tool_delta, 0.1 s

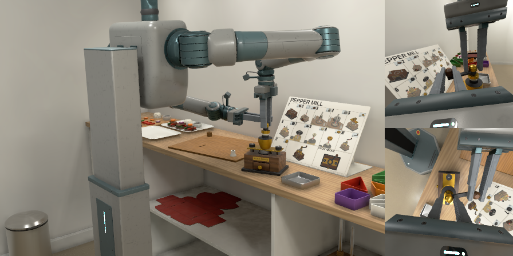R 291 409 1839, 0 100 0, 55 0 83, 33. L 314 405 1915, 88 9 -47, -47 0 -88, 22. Base. Camera 607, -1 22 98, 100 3 0

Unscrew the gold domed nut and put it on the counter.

R499499500500500575500 L500500500500500500487 B500500500
